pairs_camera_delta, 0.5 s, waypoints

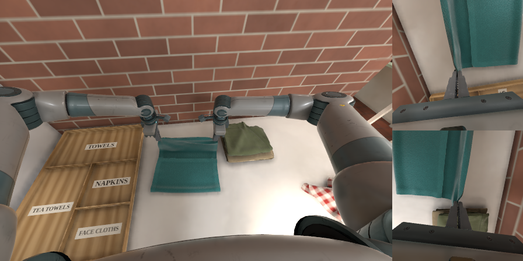R 106 43 788, 0 55 84, 0 -84 55, 3. L -210 42 785, 0 54 84, 0 84 -54, 3. Base. Head -7 51. Camera 1570, 0 -63 -78

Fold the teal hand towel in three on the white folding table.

R: position x=+0 y=+85 z=-69 rotation rx=+8.4 ry=+0.0 rz=+0.1 grip=-1 | L: position x=+0 y=+93 z=-76 rotation rx=+8.4 ry=-0.2 rz=-0.1 grip=-3 | base forward=+0 left=+0 turn_left=+0.0
